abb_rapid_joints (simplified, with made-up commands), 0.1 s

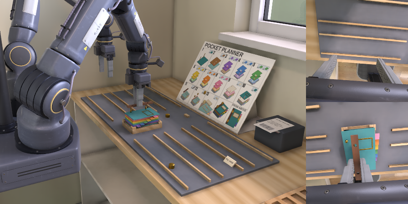R joints -32 47 -2 97 -21 49 45, 433 10 106, -1 0 -100, 1 -100 0, 13. L joints -1 18 -8 109 -22 53 7, 413 282 160, -1 0 -100, 1 -100 0, 85. Torso joints 480. Base. Camera -88 -1059 552, 45 82 -35, 88 -48 1
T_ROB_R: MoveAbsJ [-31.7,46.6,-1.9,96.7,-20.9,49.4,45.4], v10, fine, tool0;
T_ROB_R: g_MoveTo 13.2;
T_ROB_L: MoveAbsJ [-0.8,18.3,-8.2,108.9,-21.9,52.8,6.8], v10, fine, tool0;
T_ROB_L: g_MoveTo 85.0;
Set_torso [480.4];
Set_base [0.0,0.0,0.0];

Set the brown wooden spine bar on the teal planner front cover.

T_ROB_R: MoveAbsJ [-33.0,49.4,-1.7,94.3,-20.6,49.1,46.7], v200, fine, tool0;
T_ROB_R: g_MoveTo 7.7;
Set_base [0.0,-0.1,0.0];
